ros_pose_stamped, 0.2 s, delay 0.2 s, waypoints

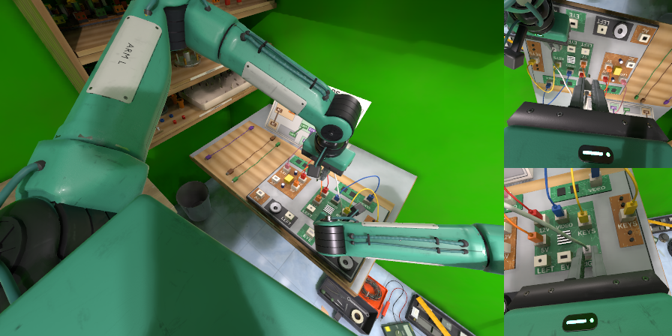R 512 -47 79, 66 -13 -74, -19 -98 0, 13. L 519 66 267, 17 -3 -98, 19 98 0, 13. Base. Head 32 50. Camera 122 41 708, 54 34 -77, 53 -85 0
right_pose: {position: {x: 0.5124, y: -0.0468, z: 0.0788}, orientation: {x: 0.929, y: -0.089, z: 0.359, w: 0.035}}
right_gripper: {position: 0.0126}
left_pose: {position: {x: 0.5188, y: 0.0656, z: 0.2669}, orientation: {x: 0.096, y: 0.992, z: -0.008, w: 0.086}}
left_gripper: {position: 0.0126}
base: {forward: 0.0000, left: 0.0000, turn_left: 0.000}
head: {pan: 0.560, tilt: 0.869}

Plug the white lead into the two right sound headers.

right_pose: {position: {x: 0.5108, y: -0.0478, z: 0.0668}, orientation: {x: 0.930, y: -0.089, z: 0.355, w: 0.036}}
right_gripper: {position: 0.0001}
left_pose: {position: {x: 0.5191, y: 0.0665, z: 0.2662}, orientation: {x: 0.096, y: 0.992, z: -0.007, w: 0.083}}
left_gripper: {position: 0.0000}
base: {forward: 0.0001, left: -0.0001, turn_left: 0.000}
head: {pan: 0.560, tilt: 0.867}
